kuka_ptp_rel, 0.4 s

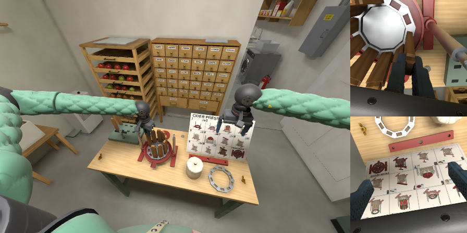R joints 86 55 -88 132 -93 91 -103, 568 -190 353, 0 0 -100, 0 100 0, 110. L joints 88 61 -108 125 77 -74 48, 601 277 203, 0 0 -100, 31 95 0, 11. Torso joints 834. Camera 146 15 800, 73 13 -67, 17 -99 0

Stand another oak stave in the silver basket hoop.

L: PTP_REL {A1 -1.09, A2 -0.30, A3 -0.28, A4 -0.51, A5 -1.09, A6 0.78, A7 0.14}
L: GRIP(0.0)
